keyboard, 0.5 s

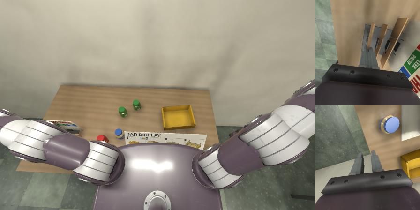R 419 755 188, 0 100 0, -98 0 18, 24. L -625 812 191, -1 100 0, 4 0 100, 2. Base. Camera 916, 0 86 51, 100 0 0

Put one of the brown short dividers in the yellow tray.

R> d1 L> d69 r52 w7 q11
